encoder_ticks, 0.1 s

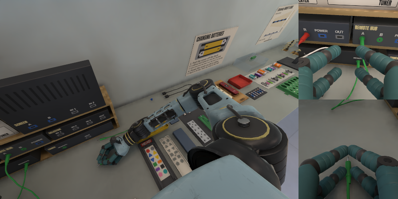R joints 59 51 -107 103 -2 17 142, 389 -13 837, 14 91 -39, 99 -15 0, 0, tips 18 -6 131, 19 6 131, -19 11 132, -19 -10 132. L joints 42 93 -82 138 -32 -45 -159, 471 298 978, 95 -8 -31, -9 -100 0, 19, tips 19 18 131, 19 -18 131, -19 -18 131, -19 18 131. Torso joints 717. Base. Head -40 46. Camera 114 -51 1418, 53 -45 -72, -64 -77 0
2724,2625,831,3225,2020,2240,3665,0,18,-6,131,19,6,131,-19,11,132,-19,-10,132,2524,3110,1117,3622,1683,1539,238,19,19,18,131,19,-18,131,-19,-18,131,-19,18,131,717,0,0,2048,1592,2570

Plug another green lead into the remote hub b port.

2632,2631,893,3316,2036,2099,3613,0,18,-2,129,19,0,129,-19,1,129,-19,-1,128,2526,3112,1119,3624,1687,1540,235,19,19,17,131,19,-17,131,-19,-17,131,-19,18,131,716,0,0,2048,1594,2570
